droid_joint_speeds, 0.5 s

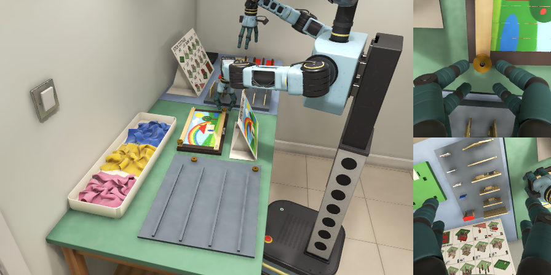R joints 91 48 -66 91 -89 115 134, 495 -254 320, 0 0 -100, 0 100 0, 112, tips 19 -66 131, 19 66 131, -19 66 131, -19 -66 131. L joints 79 -3 -98 57 -96 78 82, 508 -52 50, 0 0 -100, 94 35 0, 33, tips 19 25 131, 19 -25 131, -19 -24 131, -19 24 131. Torso joints 708. Base. Camera -69 1231 798, 39 -74 -56, -88 -48 2

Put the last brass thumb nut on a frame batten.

[0.00, 0.00, 0.00, 0.00, 0.00, 0.00, 0.00, 0.00, 0.000, 0.000, 0.000, 0.000, 0.000, 0.000, 0.000, 0.000, 0.000, 0.000, 0.000, 0.000, 0.12, 0.05, 0.06, 0.12, 0.06, 0.11, 0.05, 0.70, 0.000, 0.000, 0.000, 0.000, 0.000, 0.000, 0.000, 0.000, 0.000, 0.000, 0.000, 0.000, 0.000, 0.000, 0.000, 0.000]
